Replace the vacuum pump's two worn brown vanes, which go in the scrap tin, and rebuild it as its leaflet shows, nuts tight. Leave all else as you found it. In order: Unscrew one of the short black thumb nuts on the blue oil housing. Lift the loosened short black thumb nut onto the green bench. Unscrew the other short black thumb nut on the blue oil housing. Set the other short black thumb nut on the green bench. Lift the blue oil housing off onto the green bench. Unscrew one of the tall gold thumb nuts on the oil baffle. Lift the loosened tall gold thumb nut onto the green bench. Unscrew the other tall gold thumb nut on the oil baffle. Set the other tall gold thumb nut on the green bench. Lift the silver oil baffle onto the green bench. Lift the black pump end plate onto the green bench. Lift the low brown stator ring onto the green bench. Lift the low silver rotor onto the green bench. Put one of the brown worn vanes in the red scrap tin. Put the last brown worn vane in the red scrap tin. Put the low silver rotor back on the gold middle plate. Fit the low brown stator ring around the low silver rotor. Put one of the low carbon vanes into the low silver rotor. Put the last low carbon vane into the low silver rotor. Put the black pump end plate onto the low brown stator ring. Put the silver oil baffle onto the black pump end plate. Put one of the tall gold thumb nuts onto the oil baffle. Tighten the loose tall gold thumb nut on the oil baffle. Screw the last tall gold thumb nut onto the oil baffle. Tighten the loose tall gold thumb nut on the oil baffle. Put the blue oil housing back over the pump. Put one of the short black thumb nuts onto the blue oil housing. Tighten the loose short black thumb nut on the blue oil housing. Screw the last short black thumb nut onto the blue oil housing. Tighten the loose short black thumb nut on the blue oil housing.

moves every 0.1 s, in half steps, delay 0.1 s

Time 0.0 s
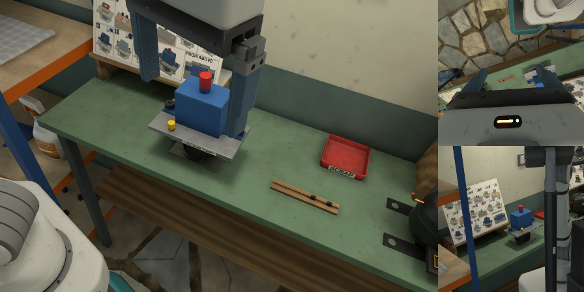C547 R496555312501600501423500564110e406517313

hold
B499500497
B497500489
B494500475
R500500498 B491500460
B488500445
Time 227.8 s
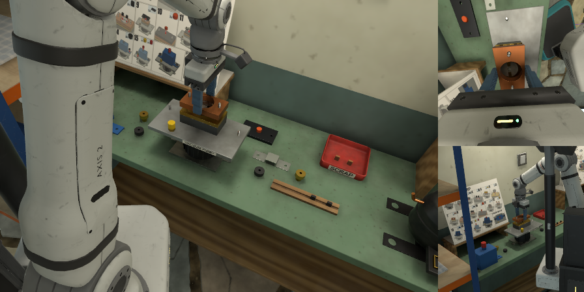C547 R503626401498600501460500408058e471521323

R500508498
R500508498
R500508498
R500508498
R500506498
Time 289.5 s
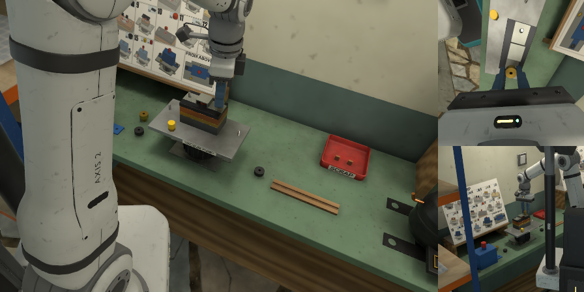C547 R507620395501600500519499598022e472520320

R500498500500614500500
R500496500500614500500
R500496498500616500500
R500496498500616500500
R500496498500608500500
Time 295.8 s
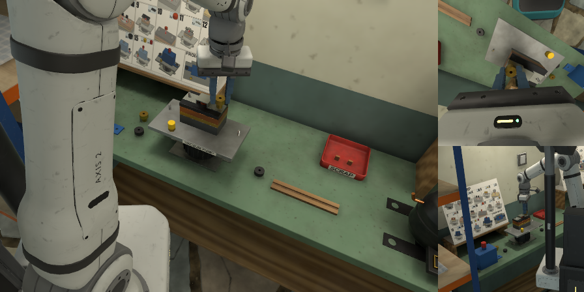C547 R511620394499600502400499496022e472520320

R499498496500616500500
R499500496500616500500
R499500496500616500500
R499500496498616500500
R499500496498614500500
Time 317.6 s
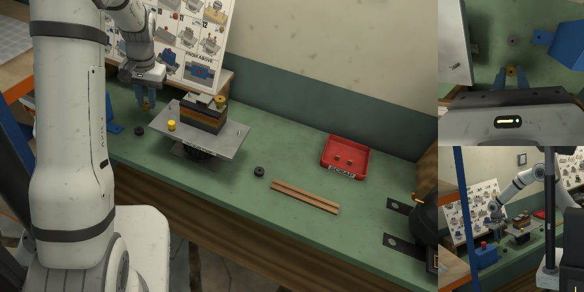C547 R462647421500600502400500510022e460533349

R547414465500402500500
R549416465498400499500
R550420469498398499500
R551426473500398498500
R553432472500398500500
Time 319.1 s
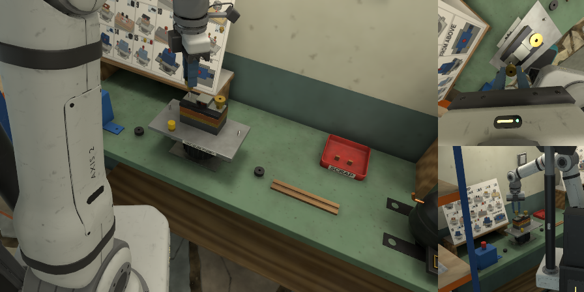C547 R493613407498600499539500408022e467520320

R498508500
hold
R500500500
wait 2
R500500500
R500504500
R500506500
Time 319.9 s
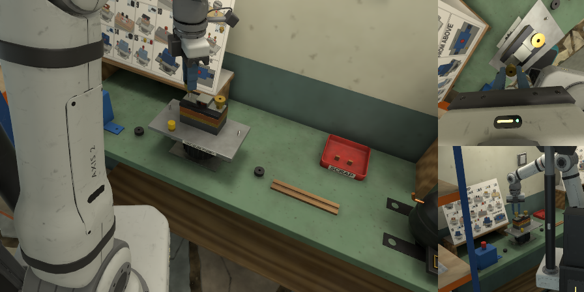C547 R492615407499600499539500408022e468520321

R500508498
R500508498
R502506501
R500504502
R498500500
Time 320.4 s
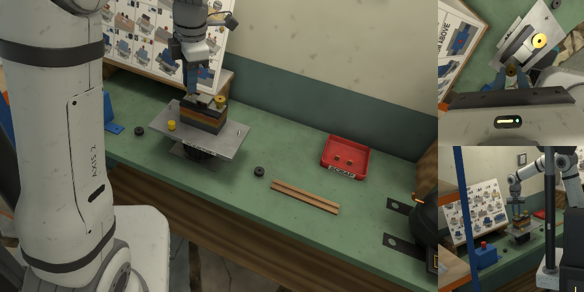C547 R492617407498600499539500408022e468520322

hold
R502498500
R502500501
R500500502
R498500500
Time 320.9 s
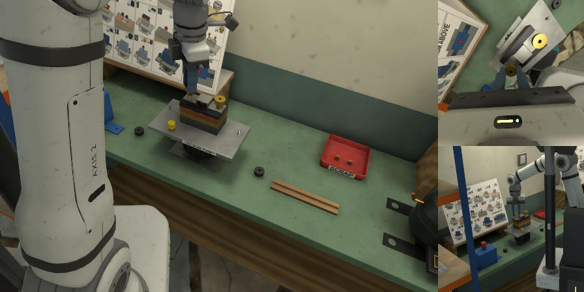C547 R493617407498600499539500408022e468520322

R498500499
R500502498
R502500501
R503502503
R500504500
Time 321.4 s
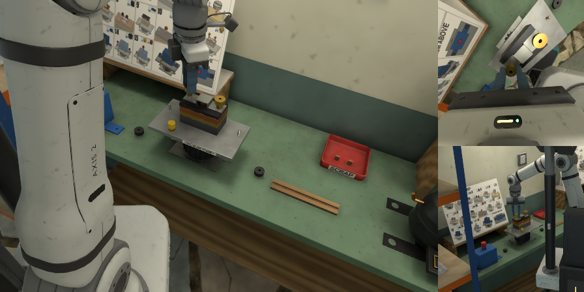C547 R492618407499600499539500408022e468521322

R498506500
R500506498
R500504500500498500500
R500506500
hold
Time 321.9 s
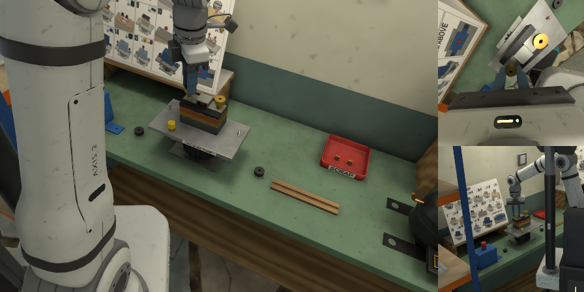C547 R492618407499600499539500408022e468521322

hold
R500506500500548500500
R500504500500596500500
R500504500500616500500
R500504500500618500500
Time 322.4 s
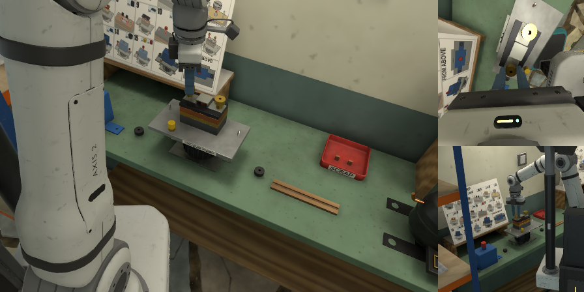C547 R493618406498600500497500400022e468521322

R500504500500618500500
R500506500500618500500
R500506500500618500500
R500506500500618500500
R500506500500618500500
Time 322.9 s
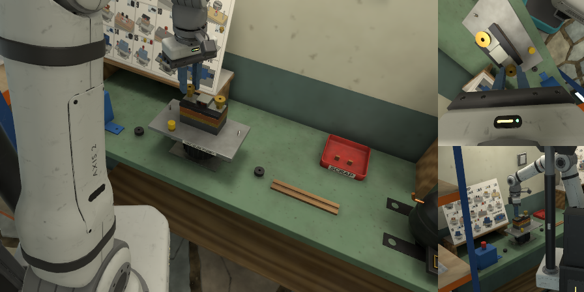C547 R493618403499600501411500455022e468521322

R500506500500618500500
R500504500500618500500
R500504500500618500500
R500504500500618500500
R500506502500618500500
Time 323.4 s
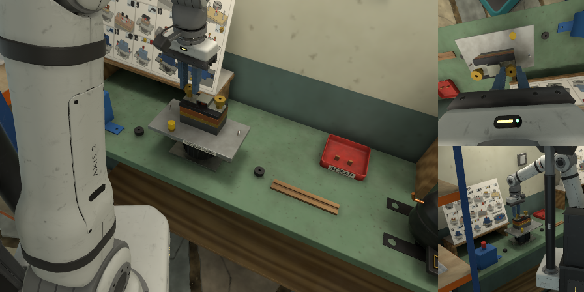C547 R491618402501600501417500556022e468521322

R500506502500618500500
R500506500500618500500
R500506500500618500500
R500504500500618500500
R500504500500618500500
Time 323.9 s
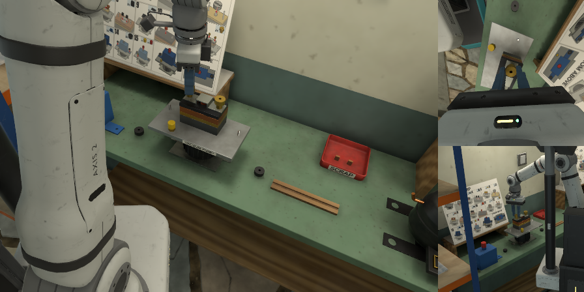C547 R489619403502600500509500600022e468521323

R500504500500620500500
R500504500500620500500
R500504500500618500500
R500504500500618500500
R500504500500610500500
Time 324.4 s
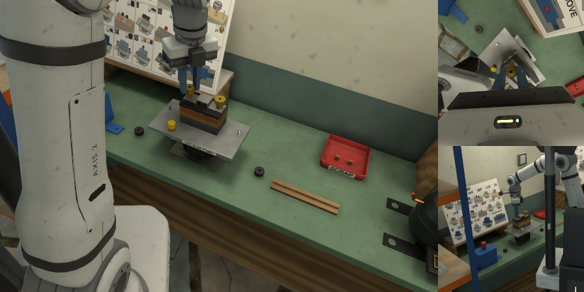C547 R489619406501600499592500539022e468521323

R500504500500570500500
R500504500500528500500
hold
hold
R500500500
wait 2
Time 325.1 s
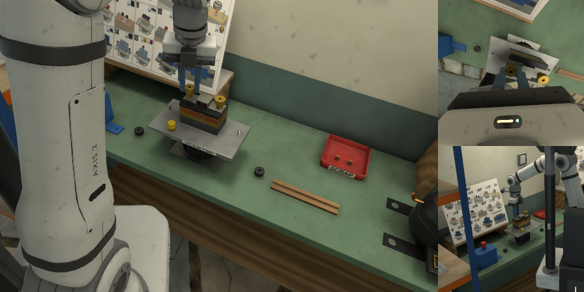C547 R489619407500600498600500498022e468521323

hold
R500500500500500500515
R500500500500500500509
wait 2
R500500500500498500500
R500502500500462500500
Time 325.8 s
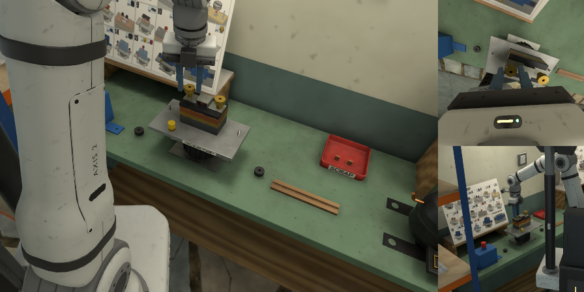C547 R489619407500600498600500498031e468521323

R500504502500418500500
R500504502500392500500
R500502502500386500500
R500500500500384500500
R500500500500384500500
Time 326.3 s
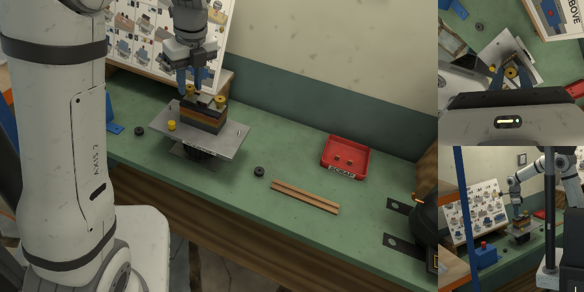C547 R489619405501600499577500563031e468521323

R500500498500384500500
R500498498500384500500
R500498500500386500500
R500500500500386500500
R500502500500384500500
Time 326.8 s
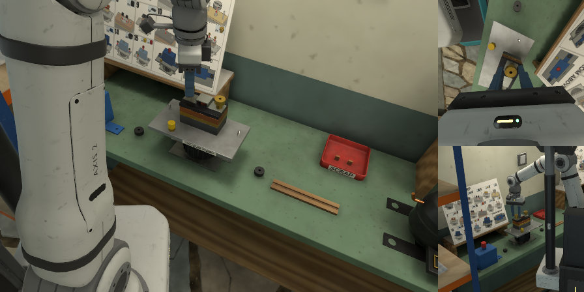C547 R489619403502600501483500598031e468521323

R500502500500384500500
R500500500500384500500
R500500500498386500500
R500500500498386500500
R500500500500384500500
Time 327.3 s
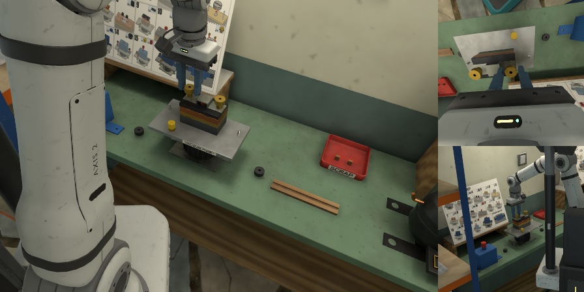C547 R492619402500600502406500533031e468521323

R500498500500384500500
R500498500500384500500
R500500502500384500500
R500500500500386500500
R500498500500386500500
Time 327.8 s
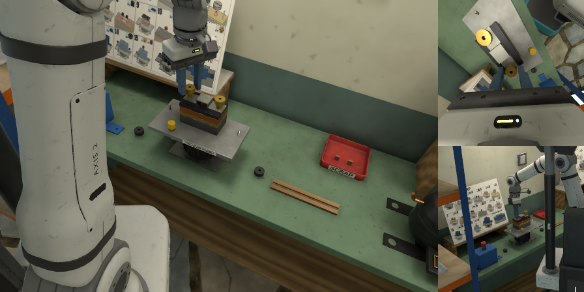C547 R494619404499600501425499434031e468521323

R500498500500384500500
R500500500500384500500
R500500498500386500500
R500500498500386500500
R500500500500388500486
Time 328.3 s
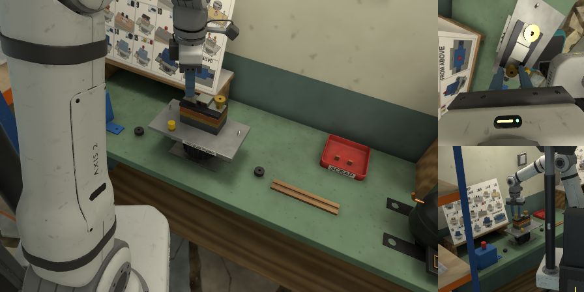C547 R493619407499600499520499402031e468521323

R500500500500422500500
R500500500500466500500
hold
hold
hold
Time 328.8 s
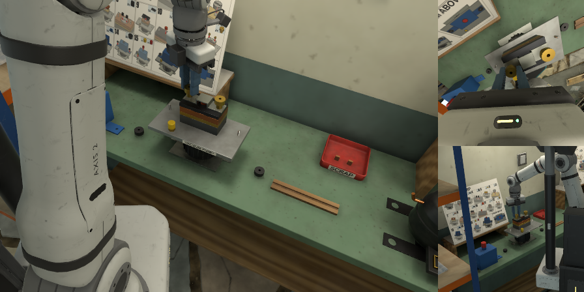C547 R492619407500600498570499428023e468521323

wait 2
R500500500500548500500
R500500500502594500500
R500500500502614500500
R500500500500616500500
R498502500500616500500
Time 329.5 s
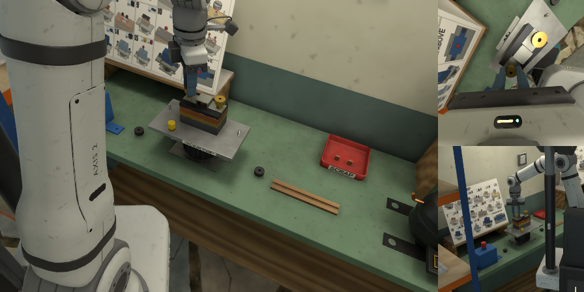C547 R493619407499600499522499403022e468521323

R498502500500614500500
R498502500500614500500
R498502500502616500500
R498502500502616500500
R498502500500616500500
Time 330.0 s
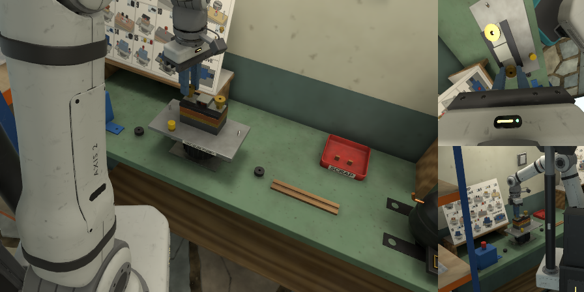C547 R494619404499600501426500433022e468521323

R499500502500616500500
R499500502500614500500
R500500502500614500500
R500500500502616500500
R500500500502616500500
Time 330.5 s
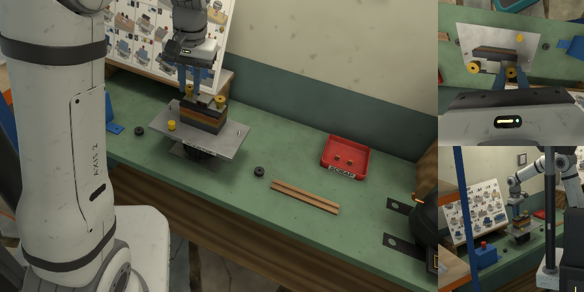C547 R492619402500600501405500531022e468521323

R500500500500616500500
R500500502500616500500
R500500502500616500500
R500500502500614500500
R500500502500614500500
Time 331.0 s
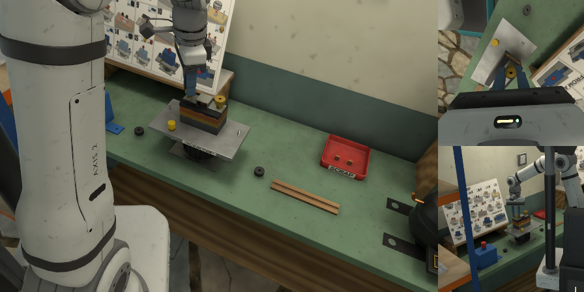C547 R489619403501600500481500598022e468521323

R502500501500616500500
R502500501500616500500
R502500500500616500500
R502500500500616500500
R502500500500616500500
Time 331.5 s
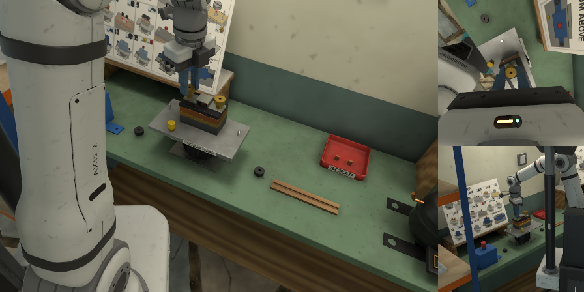C547 R488619405501600499576500565022e468521323

R502500500500608500500
R502500500500568500500
hold
R502500500500504500500
hold
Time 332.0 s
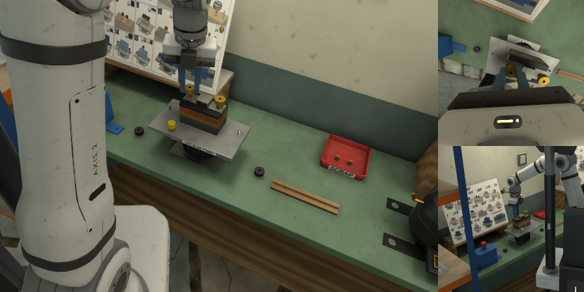C547 R489620407500600499600500498022e468521323

hold
R502500500500498500515
R502500500500498500509
hold
hold
R500500500500492500500
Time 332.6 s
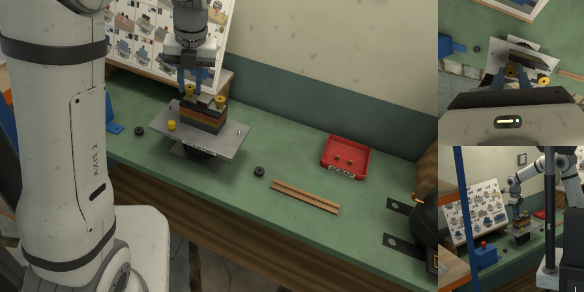C547 R490620407500600499600500498032e468521323

R498500500500454500500
R498500500500410500500
R498500500500388500500
R498498500500386500500
R500498500500386500500
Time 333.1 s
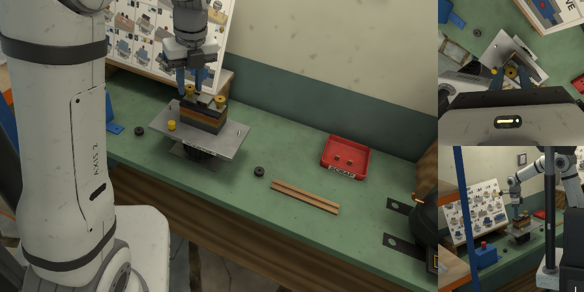C547 R489620406501600499587500550031e468521323

R500500500500384500500
R500500500500384500500
R500500500500384500500
R500498500500384500500
R500500498500386500500
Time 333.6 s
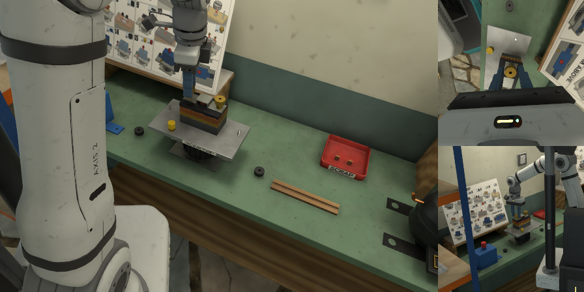C547 R489620403502600500499500600031e468521323

R500500498500386500500
R500500500500384500500
R500500500500384500500
R500500500500384500500
R500498500500386500500
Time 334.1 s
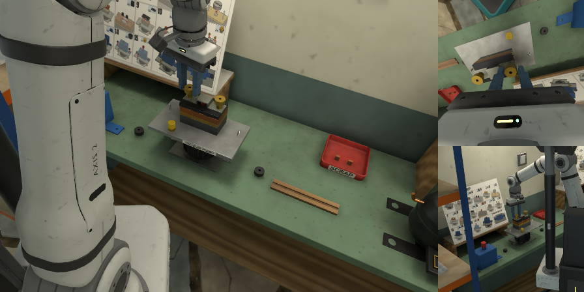C547 R491620402500600502413499548031e468521323

R500498502500386500500
R500500502500384500500
R500500500500384500500
R500500500500384498500
R500500500500386498500
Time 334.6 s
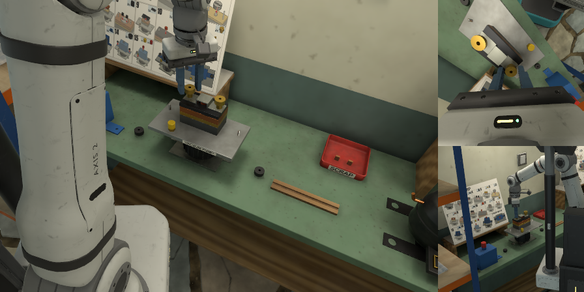C547 R493619404498600501415499448031e468521323

R500500500500386500500
R500500498500384500500
R500500498500384500500
R500500498500384500500
R500500500500386500500
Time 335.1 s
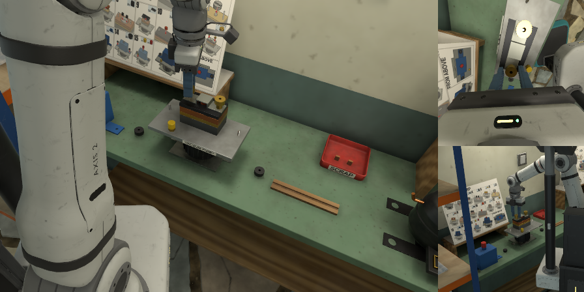C547 R493619406499600499504500400031e468521323

R500500500500394500486
R500500500500432500500
R500500500500474500500
hold
hold
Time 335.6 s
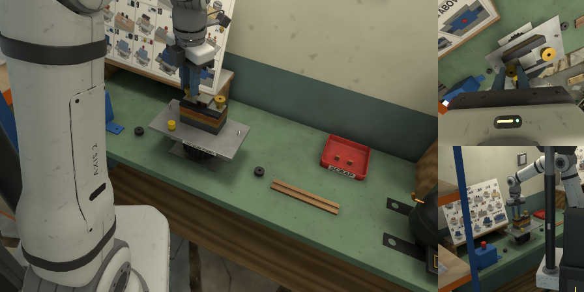C547 R491620407499600498569499428023e468521323

hold
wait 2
R500500500500546500500
R500500500500594500500
R500500500500614500500
R500500500500614500500
